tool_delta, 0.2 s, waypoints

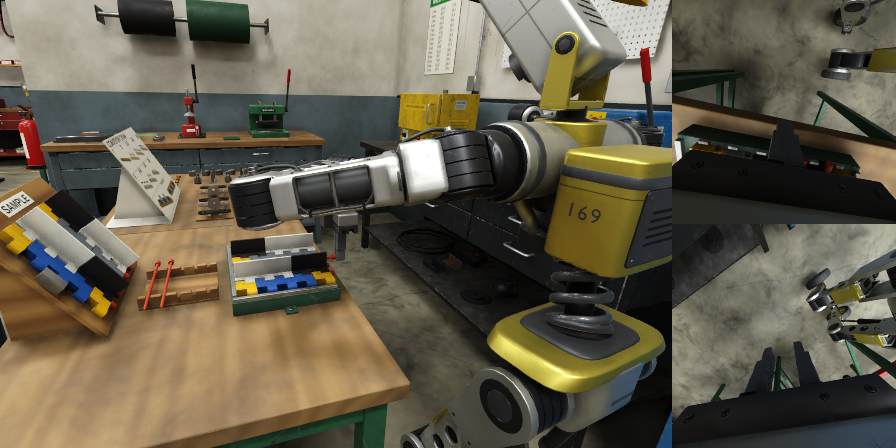R 465 259 940, 0 100 0, 2 0 -100, 28. L 17 372 813, 0 100 0, 31 0 -95, 0. Base. Camera 412, 1 34 94, 100 -2 0

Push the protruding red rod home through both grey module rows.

L494500500 B500500500
